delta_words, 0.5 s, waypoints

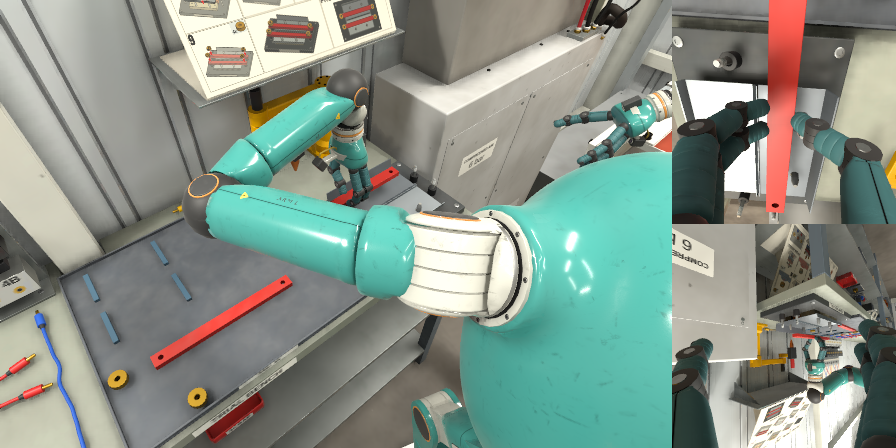R 525 533 728, -83 56 2, -2 0 -100, 126, tips 0 -75 146, 12 74 147, -12 74 147. L 26 588 620, 3 100 -3, -63 4 77, 18, tips 0 15 145, 12 -20 146, -12 -20 146. Base. Camera 683, 0 74 67, 100 0 0

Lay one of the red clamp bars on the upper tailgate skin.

R up 1 tipaway 0t500500500i500500500m500500500 L right 42 up 2 away 32 tipaway 0 close 15t500478489i500518493m500518493
